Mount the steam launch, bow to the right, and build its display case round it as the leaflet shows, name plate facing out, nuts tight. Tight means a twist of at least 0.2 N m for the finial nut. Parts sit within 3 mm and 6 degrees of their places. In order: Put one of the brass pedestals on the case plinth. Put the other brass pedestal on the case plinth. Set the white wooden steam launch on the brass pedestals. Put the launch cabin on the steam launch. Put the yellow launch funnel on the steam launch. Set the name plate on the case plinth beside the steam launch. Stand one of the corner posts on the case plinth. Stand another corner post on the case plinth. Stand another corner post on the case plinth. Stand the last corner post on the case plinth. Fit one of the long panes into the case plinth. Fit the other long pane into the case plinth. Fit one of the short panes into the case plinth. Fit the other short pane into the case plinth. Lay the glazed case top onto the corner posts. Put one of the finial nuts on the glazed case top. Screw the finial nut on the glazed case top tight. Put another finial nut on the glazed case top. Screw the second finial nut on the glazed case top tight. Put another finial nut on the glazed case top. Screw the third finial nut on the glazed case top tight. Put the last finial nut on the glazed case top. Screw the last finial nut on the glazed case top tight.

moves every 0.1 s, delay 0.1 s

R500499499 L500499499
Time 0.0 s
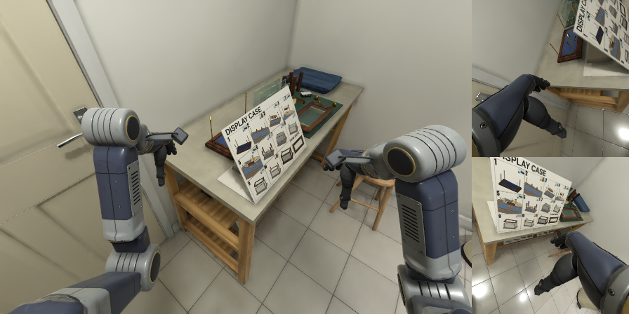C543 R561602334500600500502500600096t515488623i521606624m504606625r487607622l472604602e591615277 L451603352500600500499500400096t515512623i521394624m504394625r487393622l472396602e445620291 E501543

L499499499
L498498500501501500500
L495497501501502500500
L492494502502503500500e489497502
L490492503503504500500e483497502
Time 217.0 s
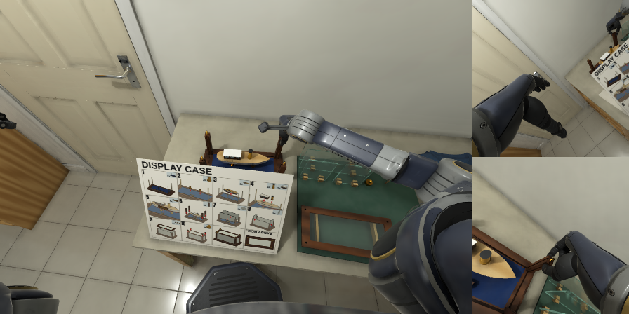C556 R540647367501600505500495600006t516531625i516560626m506544566r490542558l478541553e604591293 L386576304508598520464521409096t515512623i521394624m504394625r487393622l472396602e379588220 E491556

R501501499500511500500e493505506
R500501499500517500500t499505498r500499501l501499501
R500500499500515500500
R501500499500503500500
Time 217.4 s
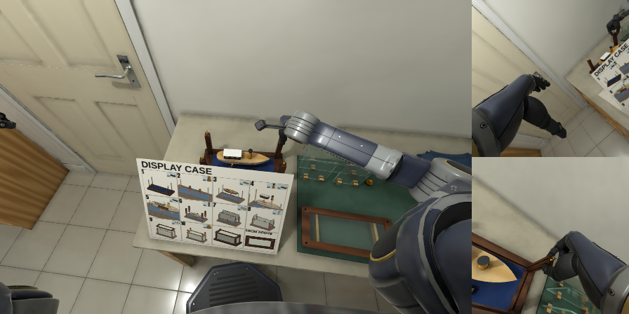C556 R540648367502600505515495599006t515531624i516559626m506544566r490542559l479541553e602593294 L386576304508598520464521409096t515512623i521394624m504394625r487393622l472396602e379588220 E491556

R501501498500490500500
R501501498501490500500
hold
hold
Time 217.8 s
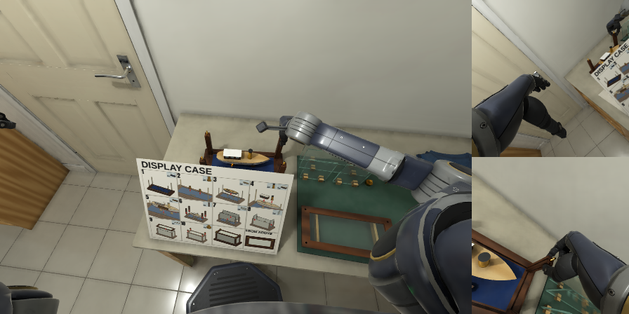C556 R540648367501600505508495600006t515531624i516559626m506544566r490541559l479540553e603593293 L386576303508598520464521409096t515512623i521394624m504394625r487393622l472396602e379588220 E491556

hold
R501499499499500500500t500503500i500496499
Rt501500500i500500501
Rt500499500i500501500
Rt500497499i500502499
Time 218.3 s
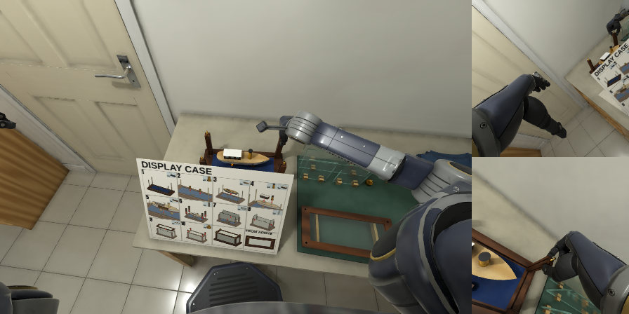C556 R540648367501600505507495600007t515530624i515560627m506544566r490541559l479540553e603593293 L386576304508598520464521409096t515512623i521394624m504394625r487393622l472396602e379588220 E491556

Rt500496500i500503499
R500500499t500494500i500509499m500500502r500500502l500500502
Rt500497501i499507500m500498504r500498503l500499504
Rm500499504r500498503l500499504
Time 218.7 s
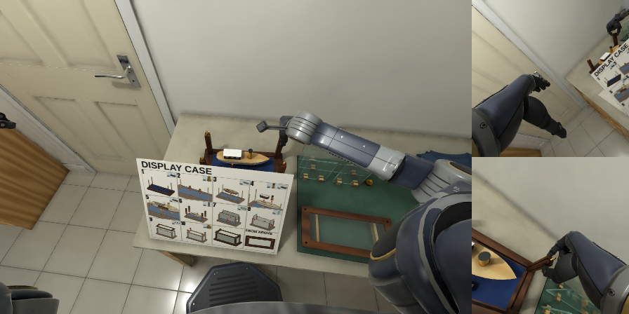C556 R540648367501600505507495600013t515526624i516565626m506544566r490541560l479540554e603593293 L386576304508598520464521409096t515512623i521394624m504394625r487393622l472396602e379588220 E491556

Rt500501500m500499504r500499503
Ri500499500l500500502
R501498499m500500502r500500502
R501496499m500500502r500500502
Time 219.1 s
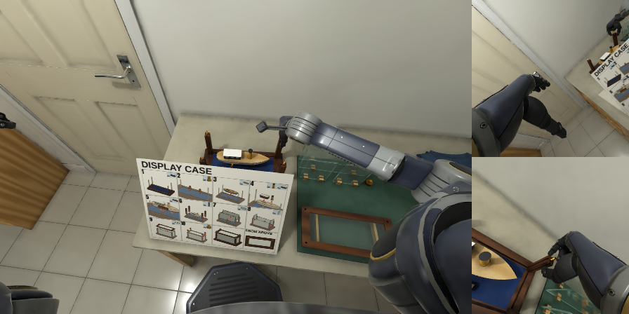C556 R540648367501600505507495600015t515525624i515569626m506542571r490540564l478539558e603593293 L386576304508598520464521409096t515512623i521394624m504394625r487393622l472396602e379588220 E491556

R501490499m500501502l501500501
R502484499r500501501e503490503
R509481497m500501501e508487499
R519482495500501500500m500501501e513489491
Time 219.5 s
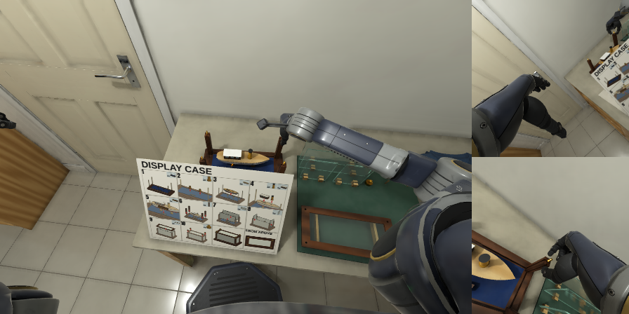C556 R540644367501600505507495600015t515526624i515569626m506543573r490540566l479539559e604591293 L386576304508598520464521409096t515512623i521394624m504394625r487393622l472396602e379588220 E491556

R531487491499501500500e518490480
R542493488499502501500e521491470
R550498487499502501500e522492463
R553501486498502501500e520491460
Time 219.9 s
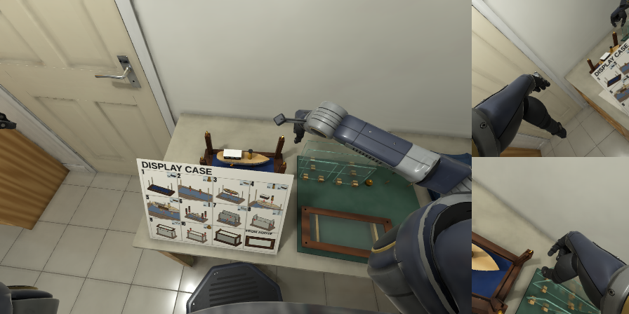C556 R553639364501600504510496599015t515526624i515569626m506544574r490540566l479539560e612586284 L386576304508598520464521409096t515512623i521394624m504394625r487393622l472396602e379588220 E491556

R554504486498502500500e517490460
R554506486499502500500e513490462
R551507486499502500500e510490466
R546508488499502501500e506493472
